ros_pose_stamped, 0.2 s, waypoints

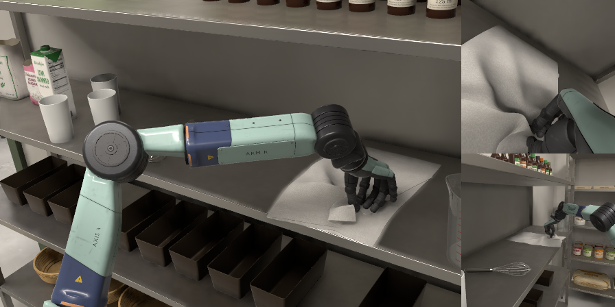R 630 222 15, -1 0 -100, 89 46 -1, 1, tips 15 28 123, 20 42 123, 5 45 121, -12 47 122, -28 89 109. Camera 245 -662 640, 12 88 -46, 98 -17 -8
pose: {position: {x: 0.6304, y: 0.2220, z: 0.0152}, orientation: {x: -0.521, y: -0.854, z: 0.003, w: 0.003}}
gripper: {position: 0.0008}
thumb: {thumb_x: 0.0153, thumb_y: 0.0278, thumb_z: 0.1228}
index: {index_x: 0.0204, index_y: 0.0419, index_z: 0.1225}
middle: {middle_x: 0.0049, middle_y: 0.0454, middle_z: 0.1207}
ring: {ring_x: -0.0124, ring_y: 0.0472, ring_z: 0.1217}
little: {little_x: -0.0278, little_y: 0.0887, little_z: 0.1093}

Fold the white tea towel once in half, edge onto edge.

pose: {position: {x: 0.6305, y: 0.2219, z: 0.0115}, orientation: {x: -0.520, y: -0.854, z: 0.003, w: 0.003}}
gripper: {position: 0.0000}
thumb: {thumb_x: 0.0193, thumb_y: 0.0600, thumb_z: 0.1093}
index: {index_x: 0.0179, index_y: 0.0265, index_z: 0.1138}
middle: {middle_x: 0.0048, middle_y: 0.0380, middle_z: 0.1193}
ring: {ring_x: -0.0125, ring_y: 0.0479, ring_z: 0.1217}
little: {little_x: -0.0277, little_y: 0.0874, little_z: 0.1101}
